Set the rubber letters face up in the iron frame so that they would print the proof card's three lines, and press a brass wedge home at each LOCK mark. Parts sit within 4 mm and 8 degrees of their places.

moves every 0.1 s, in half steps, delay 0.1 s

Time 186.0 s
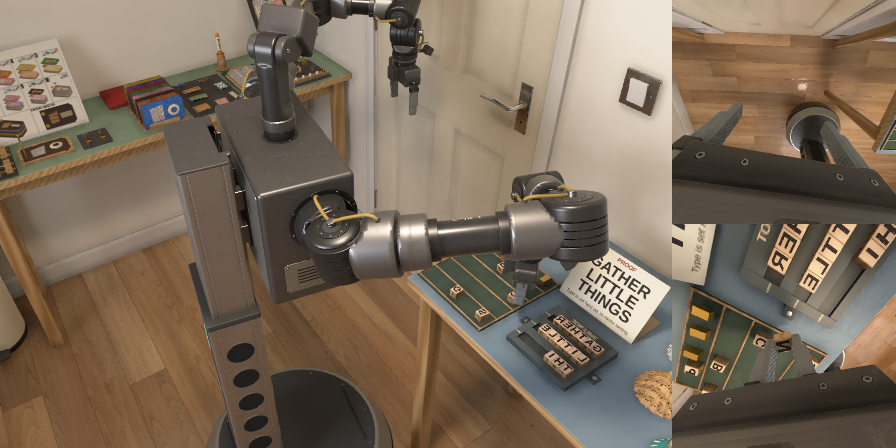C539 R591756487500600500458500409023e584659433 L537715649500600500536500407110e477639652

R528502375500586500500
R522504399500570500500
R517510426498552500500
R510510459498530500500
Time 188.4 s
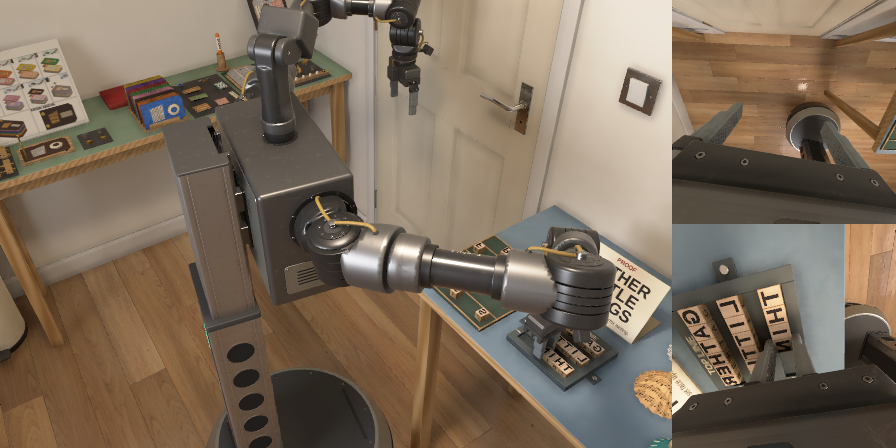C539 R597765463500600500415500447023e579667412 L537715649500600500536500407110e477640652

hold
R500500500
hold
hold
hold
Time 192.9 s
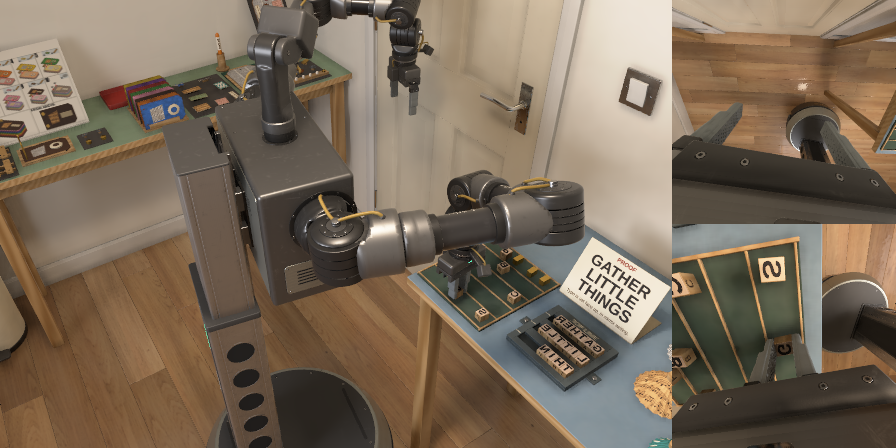C539 R558766509500600500420500440023e585669462 L537715649500600500536500407110e477640652

R500464500
R504454498500494500500e497456492
R509454491500480500500
R518466478500454500500
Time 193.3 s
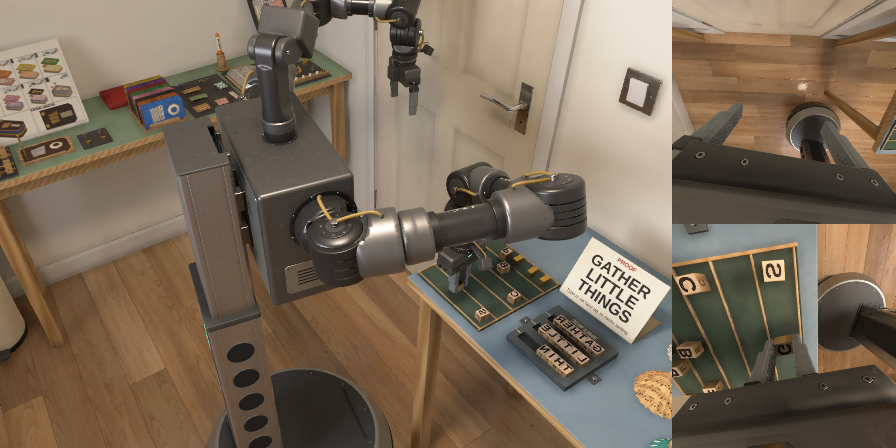C539 R559759509500600500422500437023e585662460 L537715649500600500536500407110e477639652

R530484463500426500500
R541496452500404500500
R545502447500392500500e501492434
R547500445500386500500e497488434
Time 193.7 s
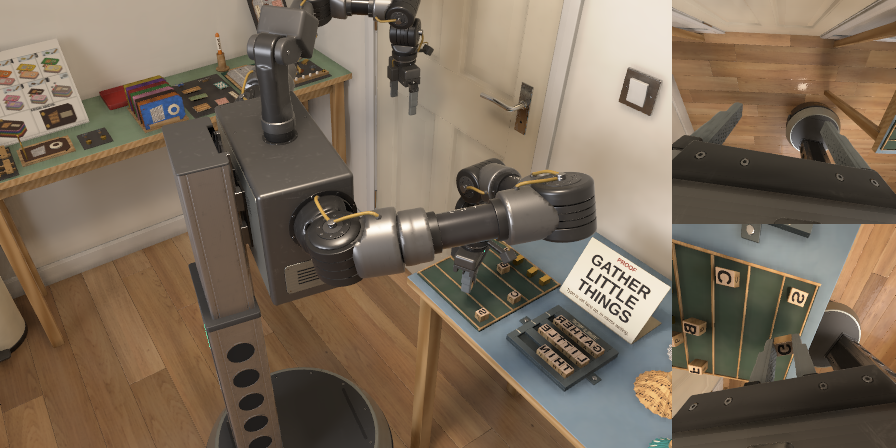C539 R565756501500600500467500406023e585659448 L537715649500600500536500407110e477640652

R547500445500386500500e495492434
R545500447500386500500e494492438
R545500447500386500500
R547498445500384498500
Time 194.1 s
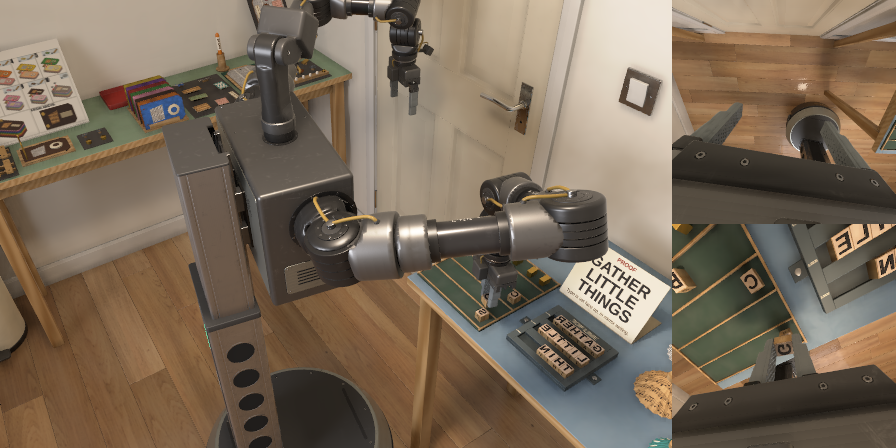C539 R575756490500600500547500412023e584658435 L537715649500600500536500407110e477640652

R547500445500386498500
R547500445498384500500e489490449
R547500445498384500500e487488455
R547498447500386500500e486488457
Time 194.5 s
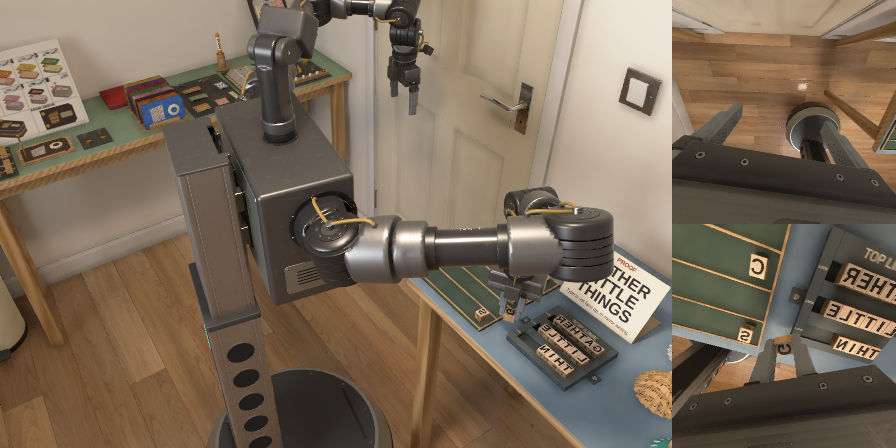C539 R585756478500600500597500474023e582656424 L537715649500600500536500407110e477639652

R543500449500392500500e487502455
R536500458500408500500e490512461
R525500469500434500500e493512473
R514504482500462498500
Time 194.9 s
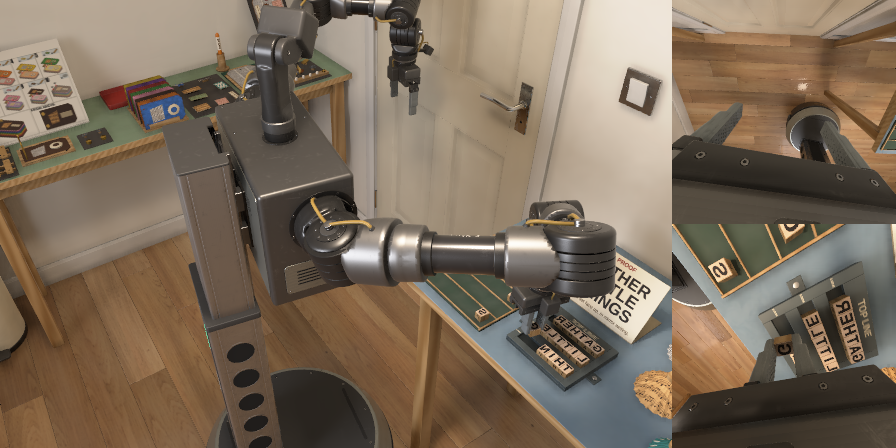C539 R593756469500600500590500543023e579657416 L537715649500600500536500407110e477640652

R505506493500484498500
R500510498
R500510500
R500508500500500500500
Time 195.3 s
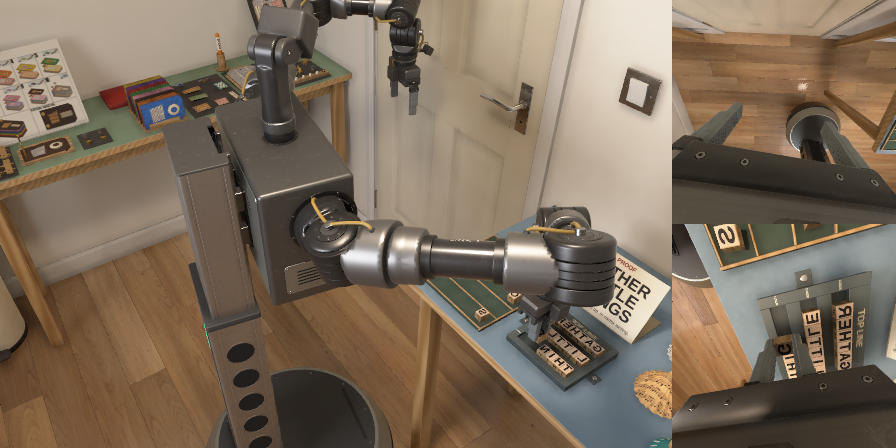C539 R594757467500600500585500553023e579658416 L537715649500600500536500407110e477640652

hold
hold
R500500500
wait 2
R500510500
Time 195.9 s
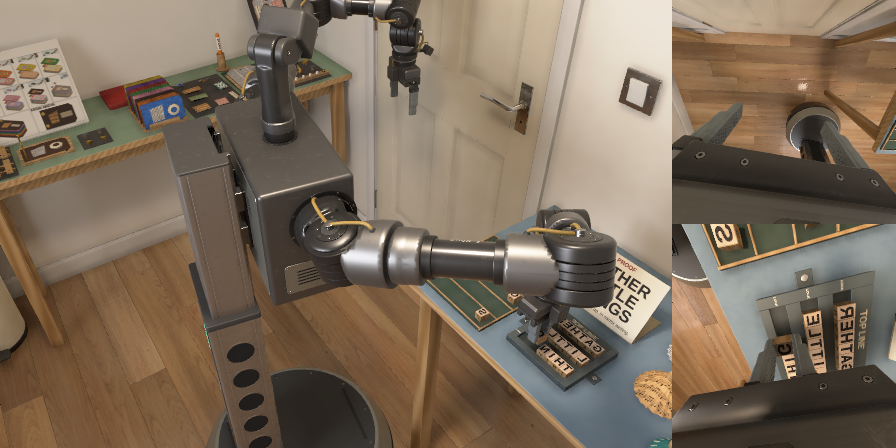C539 R594758467500600500585500553023e579659416 L537715649500600500536500407110e477640652

R498518500
R498524500
R500524500500498500500
R500524500
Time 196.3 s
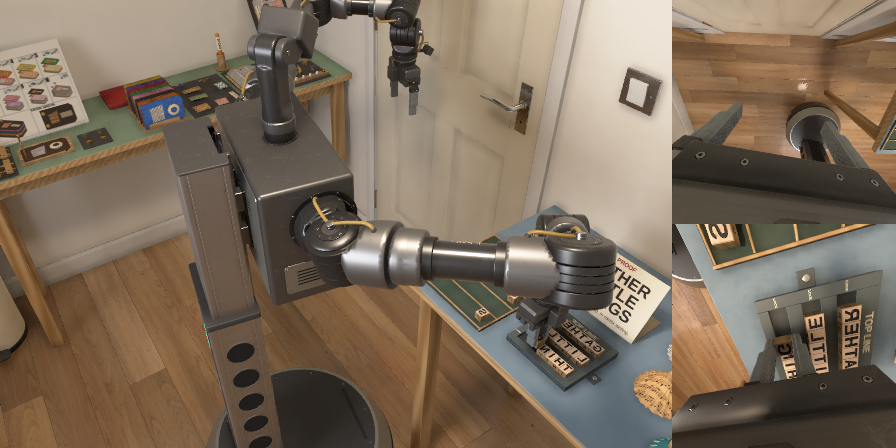C539 R594762467500600500585500553023e580662417 L537715649500600500536500407110e477640652

R500518500
R502512498
R502508496
Re500510496
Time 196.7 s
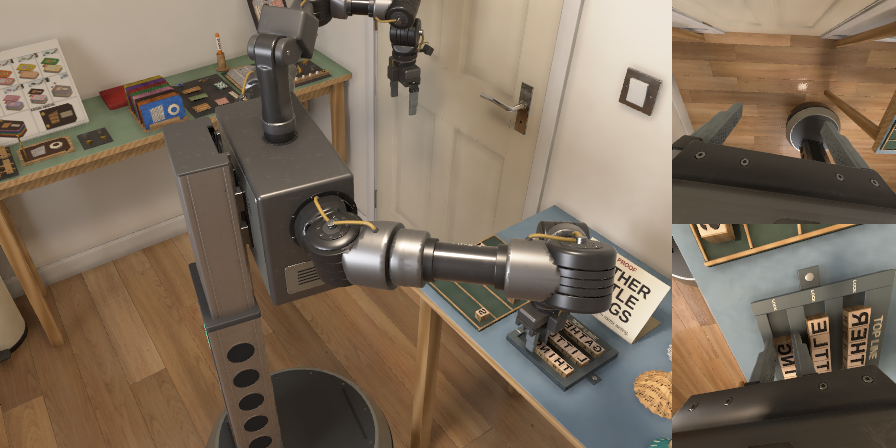C539 R594765467500600500585500553023e581664417 L537715649500600500536500407110e477640652

hold
hold
hold
R502500500500500500514
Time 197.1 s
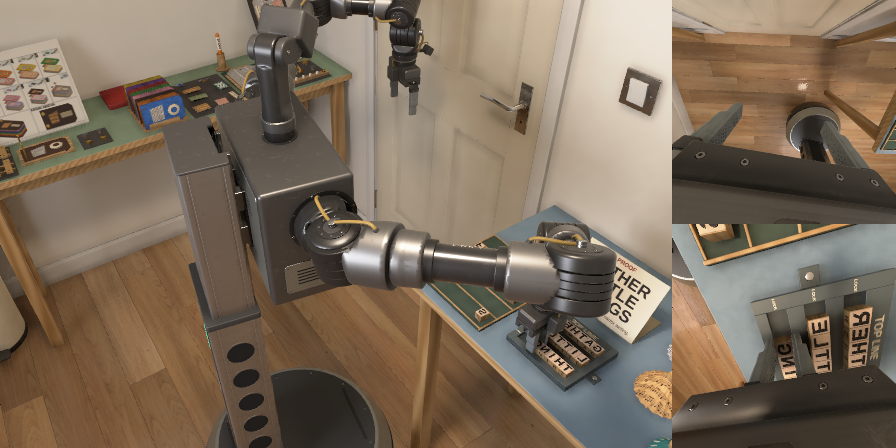C539 R594766467500600500585500553023e581665416 L537715649500600500536500407110e477639652

R502500500500500500508
hold
hold
hold
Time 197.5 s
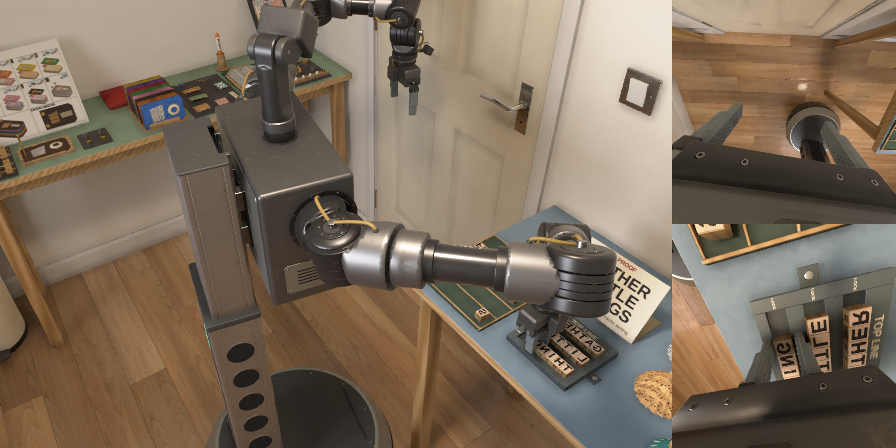C539 R594766467500600500585500553031e581665416 L537715649500600500536500407110e477639652

hold
R498498500
R498494500
R500482500
R500464500
R491456509
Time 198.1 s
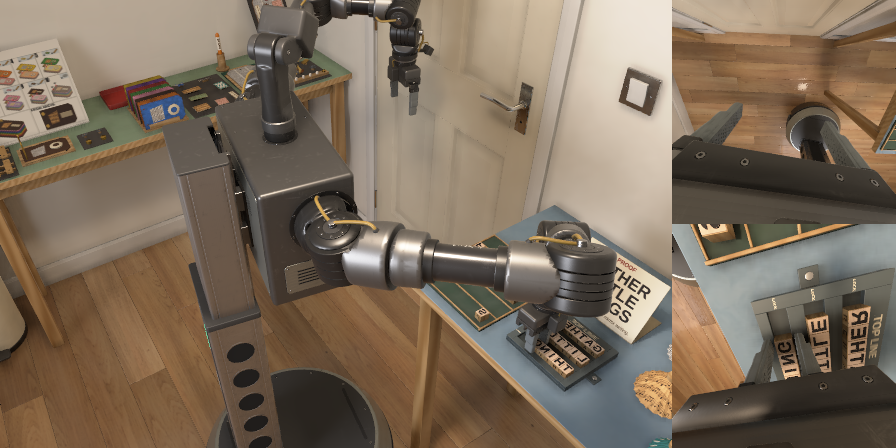C539 R594763467500600500585500553031e580662416 L537715649500600500536500407110e477639652

R476458521500502500500
R458472540498504500500
R438486559498504502500
R425498572500504502500
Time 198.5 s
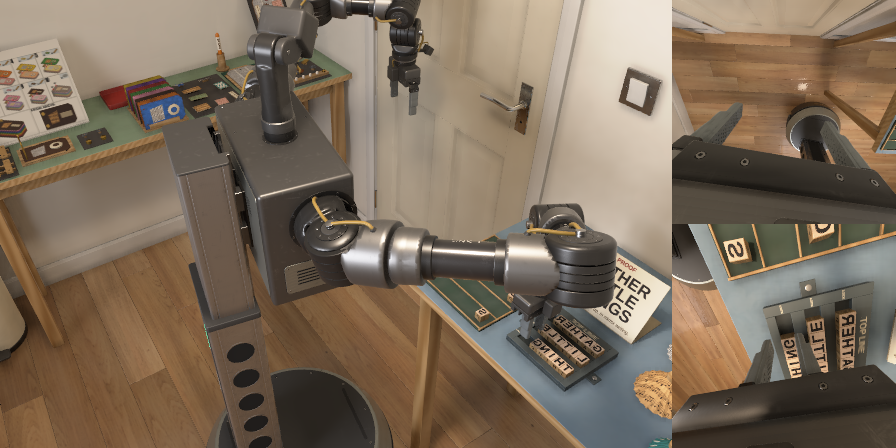C539 R588756473500600500586500552031e581659421 L537715649500600500536500407110e477639652

R423500574500506500500e518496577
R430502565500506500500e514496579
R443504552
R463508534
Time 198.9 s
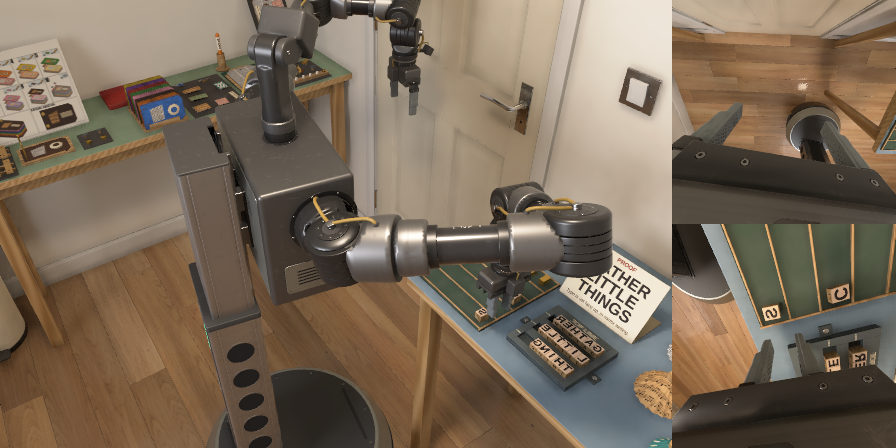C539 R573756487500600499587500549031e584659436 L537715649500600500536500407110e477640652

R484508516
R494506505
R500504500500502500500
hold
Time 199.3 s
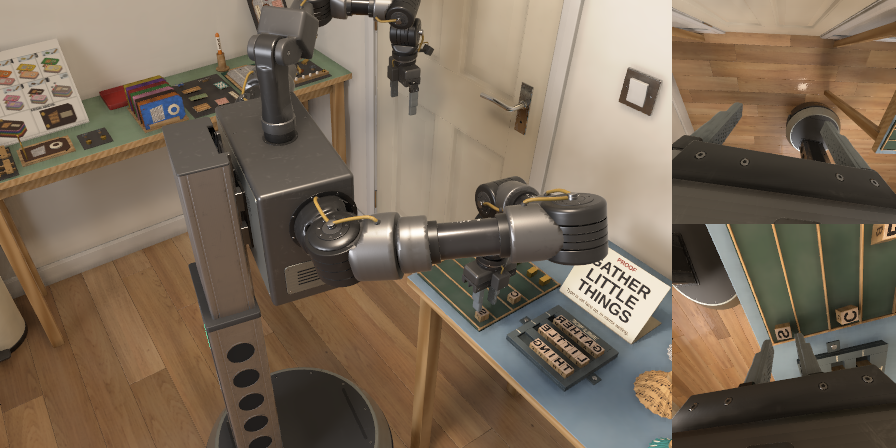C539 R570757490500600500587500548031e585660439 L537715649500600500536500407110e477640652

hold
hold
R500512498
R500524498
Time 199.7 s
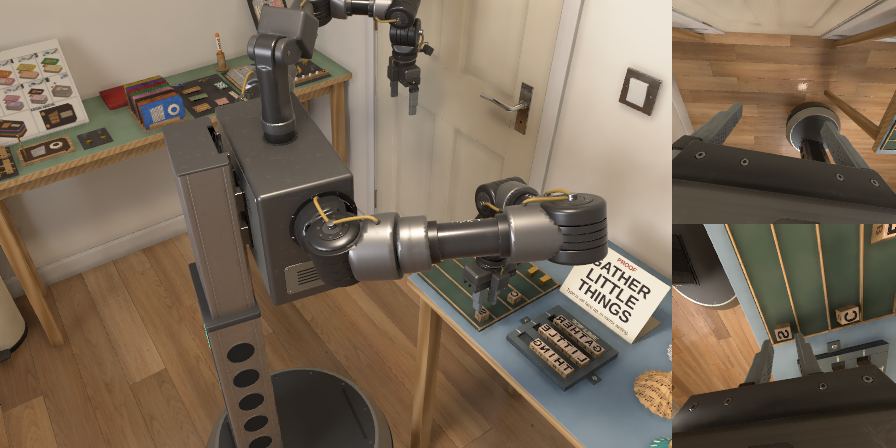C539 R570758490500600500588500548031e585660439 L537715649500600500536500407110e477640652

R500534498
R500536500
R500528500
R498518500
